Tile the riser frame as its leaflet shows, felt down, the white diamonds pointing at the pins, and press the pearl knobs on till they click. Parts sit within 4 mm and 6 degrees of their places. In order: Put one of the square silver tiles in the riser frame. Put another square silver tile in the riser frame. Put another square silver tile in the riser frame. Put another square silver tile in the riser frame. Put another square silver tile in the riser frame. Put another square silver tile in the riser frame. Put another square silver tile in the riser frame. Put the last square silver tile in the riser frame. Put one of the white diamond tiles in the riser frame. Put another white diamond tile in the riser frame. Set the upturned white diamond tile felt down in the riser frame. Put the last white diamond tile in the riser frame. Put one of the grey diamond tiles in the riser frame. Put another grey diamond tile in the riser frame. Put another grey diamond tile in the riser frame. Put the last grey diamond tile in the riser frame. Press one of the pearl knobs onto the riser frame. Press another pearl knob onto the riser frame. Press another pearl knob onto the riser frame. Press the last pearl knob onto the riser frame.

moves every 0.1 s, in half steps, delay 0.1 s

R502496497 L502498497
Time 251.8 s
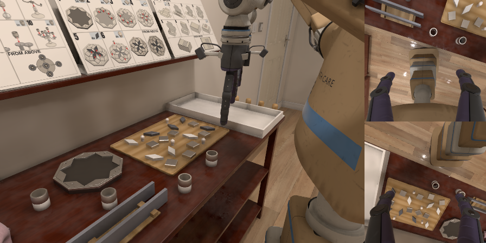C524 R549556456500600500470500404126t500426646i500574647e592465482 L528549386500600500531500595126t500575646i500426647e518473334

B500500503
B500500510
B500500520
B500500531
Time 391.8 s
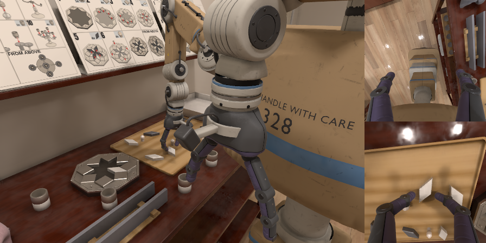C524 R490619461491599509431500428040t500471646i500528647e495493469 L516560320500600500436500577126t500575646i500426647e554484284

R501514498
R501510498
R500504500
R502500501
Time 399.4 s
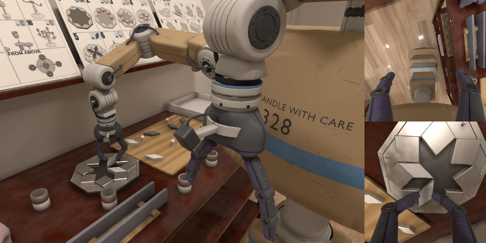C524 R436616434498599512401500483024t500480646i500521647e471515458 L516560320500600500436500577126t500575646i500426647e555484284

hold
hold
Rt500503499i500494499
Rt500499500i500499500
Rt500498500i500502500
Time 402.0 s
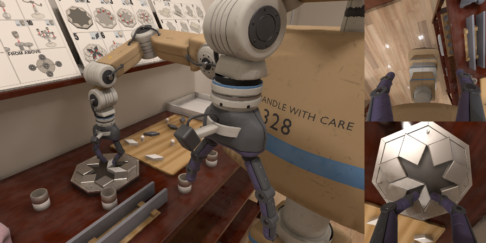C524 R434616430495600506402494521022t500479646i500519646e472517459 L516560320500600500436500577126t500575646i500426647e555484284

R503508502
R503504502e495496497
R504504505e492482491
R504500505
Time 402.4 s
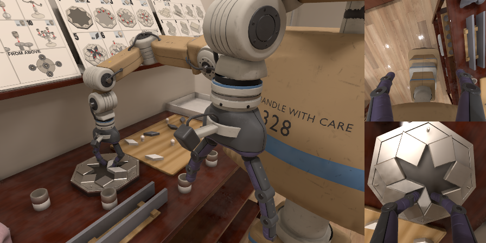C524 R434619430496600506402494521023t500480646i500519647e471520459 L516560320500600500436500577126t500575646i500426647e555484284

R504498505
R506496506
R507496508e506504506
R507496508
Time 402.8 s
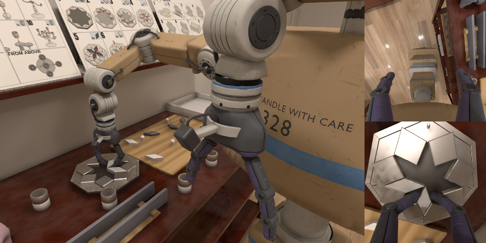C524 R434619431496600506402494521023t500480646i500519647e471519459 L516560320500600500436500577126t500575646i500426647e555484284

R507496508
hold
hold
hold
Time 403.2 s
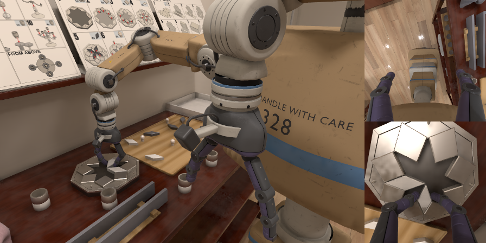C524 R435619432495600506402494521023t500480646i500519647e472518459 L516560320500600500436500577126t500575646i500426647e555484284

R505496503
hold
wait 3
R508496502
R507496504
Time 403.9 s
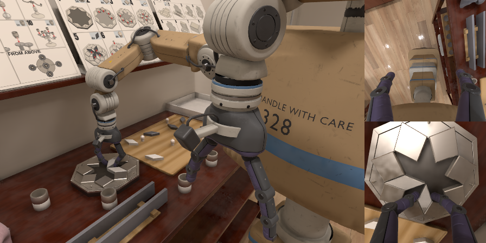C524 R435619432495600506402494521023t500480646i500520647e472518459 L516560320500600500436500577126t500575646i500426647e555484284

R505494503
R505494503
hold
hold
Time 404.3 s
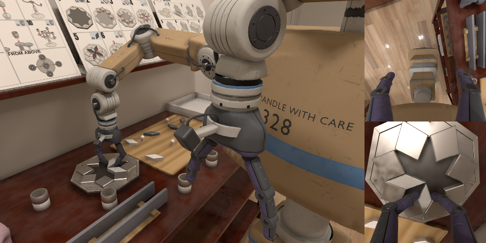C524 R435619433496600506402494521023t500480646i500520647e472516459 L516560320500600500436500577126t500575646i500426647e555484284

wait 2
R504488500
R503478499
R503468499
R504468500
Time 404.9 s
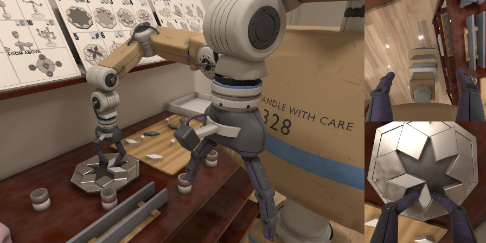C524 R435618433495600506402494521023t500480646i500520647e472514459 L516560320500600500436500577126t500575646i500426647e555484284

R506476506500490504500
R506486513501480507500
R508490518501472510500
R508490526503466511500t500498500i500502500
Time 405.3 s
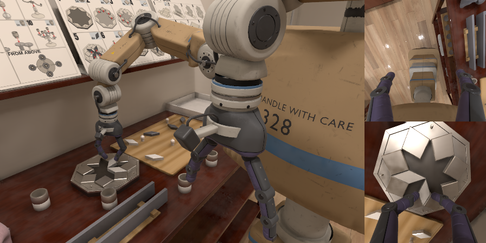C524 R436613433492600506401492514023t500480646i500520647e473507458 L516560320500600500436500577126t500575646i500426647e555484284

R512488532504464509500
R512486536504464509500t500497500i500503500
R511488538505466507500
R511488538505464507500t500497500i500503500
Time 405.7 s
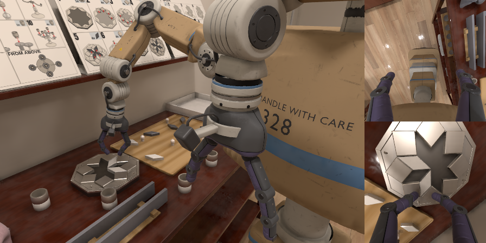C524 R437612440484599505402485489027t500478646i500522647e477498459 L516560320500600500436500577126t500575646i500426647e555484284

R511488538505464507500
R511490538507464508500t500497500i500503500
R511490538507464508500
R511490538508464507500t500497500i500503500
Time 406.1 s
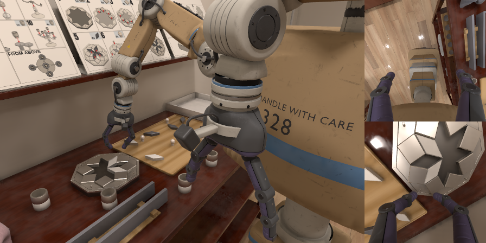C524 R439610447477597505409481463033t500475646i500524647e481492459 L516560320500600500436500577126t500575646i500426647e555484284

R511492538509464508500
R512496536509466508500
R511498538509466508500
R510500540512464507500
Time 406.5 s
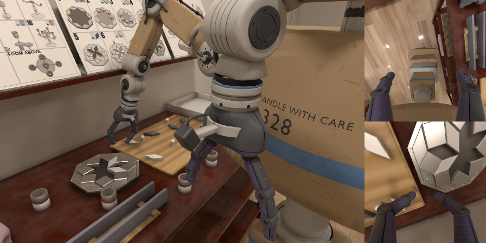C524 R441609456471596504425480437039t500472646i500527647e484489460 L516560320500600500436500577126t500575646i500426647e555484284

R511502538512464507500
R511502538512466507500
R511504538511466509500
R511506538512466507500
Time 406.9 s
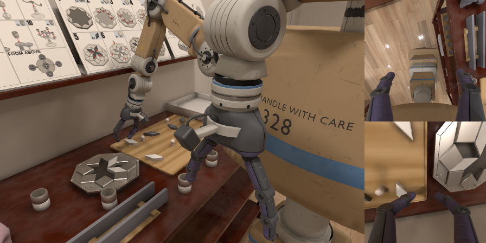C524 R443610464466594504441482421039t500472646i500527647e485489461 L516560320500600500436500577126t500575646i500426647e555484284

R511508538512466507500
R511510538512466507500
R512514536514466508500
R511516534515466506500
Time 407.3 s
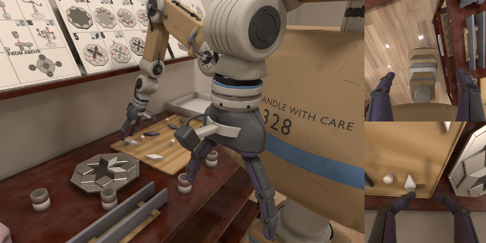C524 R445613473460592503467488406039t500472646i500527647e485493463 L516560320500600500436500577126t500575646i500426647e555484284

R509516528515468506500
R508514526515468506500
R506510517512476507500
R505510512509484505500
